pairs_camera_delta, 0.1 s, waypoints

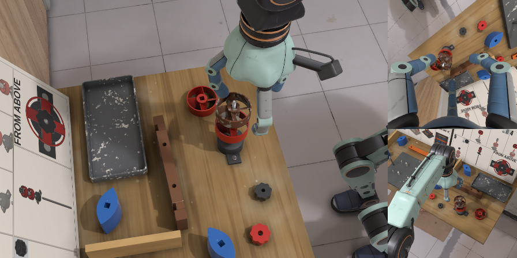R 85 -42 744, 1 51 86, -80 52 -30, 74, tips 0 -45 146, 39 22 147, -38 22 146. Base. Camera 1684, -1 -51 -86

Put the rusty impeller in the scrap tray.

position x=-12 y=-15 z=+19 rotation rx=+0.3 ry=+5.1 rz=+8.4 grip=-1 thumb thumb_x=+0 thumb_y=+0 thumb_z=+0 index index_x=+0 index_y=+0 index_z=+0 middle middle_x=+0 middle_y=+0 middle_z=+0
